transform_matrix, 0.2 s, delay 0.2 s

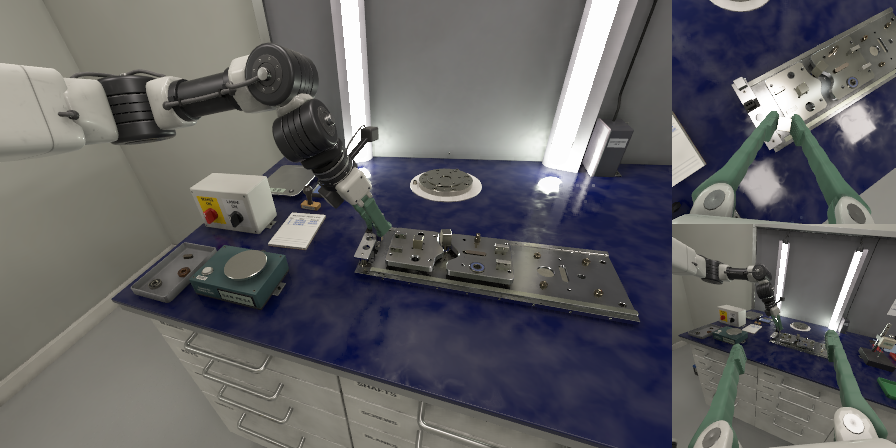R 446 -148 308, 48 87 -7, 84 -44 31, 124. L 706 341 109, 48 4 -88, 10 -99 1, 18. Camera 460 -107 463, 28 78 -56, 91 -41 -12
right matrix: -0.241 0.843 0.481 0.446 0.208 -0.439 0.874 -0.148 0.948 0.311 -0.070 0.308; gripper: 0.124
left matrix: 0.874 0.101 0.476 0.706 0.092 -0.995 0.043 0.341 0.478 0.007 -0.878 0.109; gripper: 0.018

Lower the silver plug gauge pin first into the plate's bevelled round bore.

right matrix: -0.241 0.843 0.481 0.446 0.208 -0.439 0.874 -0.148 0.948 0.310 -0.070 0.307
left matrix: 0.814 0.380 0.439 0.747 0.336 -0.925 0.177 0.298 0.473 0.004 -0.881 0.108; gripper: 0.000
